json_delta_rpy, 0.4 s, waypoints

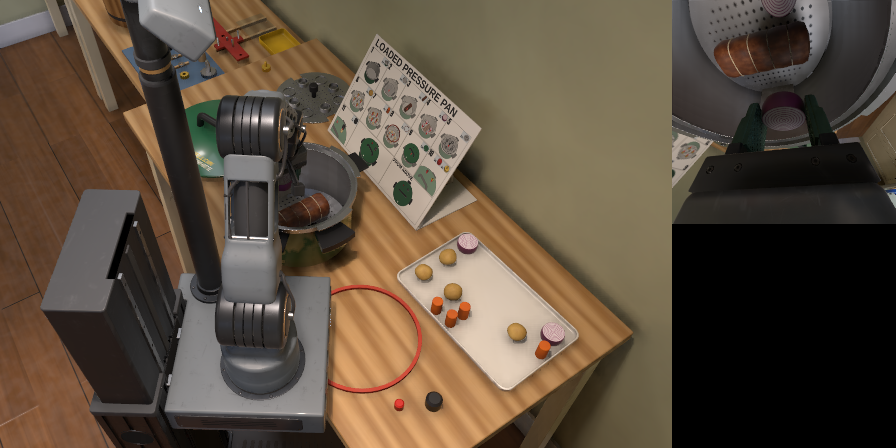R 59 439 175, -9 14 -99, -83 -56 0, 49. Base. Camera 219 -582 1254, -2 64 -77, 100 3 0

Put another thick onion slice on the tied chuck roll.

{"arm": {"position": {"x": -33.0, "y": 24.9, "z": -48.1}, "rotation": {"roll": 0.1, "pitch": 0.2, "yaw": 5.8}, "grip": 0.45}, "base": {"forward": 0.1, "left": 0.0, "turn_left": 0.0}}
